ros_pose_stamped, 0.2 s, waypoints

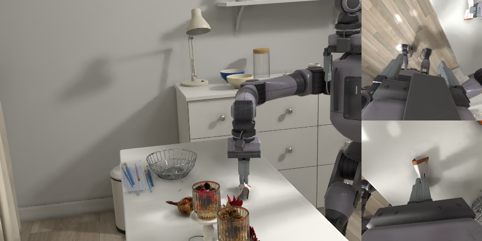R 595 -263 44, 2 -2 -100, 53 -85 2, 2. L 402 -29 328, 0 0 -100, 0 -100 0, 94. Camera 1709 362 572, -77 -58 -26, -59 80 -6
right_pose: {position: {x: 0.5955, y: -0.2626, z: 0.0439}, orientation: {x: 0.961, y: 0.278, z: 0.008, w: 0.011}}
right_gripper: {position: 0.0019}
left_pose: {position: {x: 0.4022, y: -0.0288, z: 0.3279}, orientation: {x: 1.000, y: 0.000, z: 0.000, w: 0.000}}
left_gripper: {position: 0.0940}

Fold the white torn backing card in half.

right_pose: {position: {x: 0.5958, y: -0.2626, z: 0.0491}, orientation: {x: 0.960, y: 0.278, z: 0.013, w: 0.031}}
right_gripper: {position: 0.0000}
left_pose: {position: {x: 0.4023, y: -0.0289, z: 0.3278}, orientation: {x: 1.000, y: -0.001, z: 0.000, w: 0.000}}
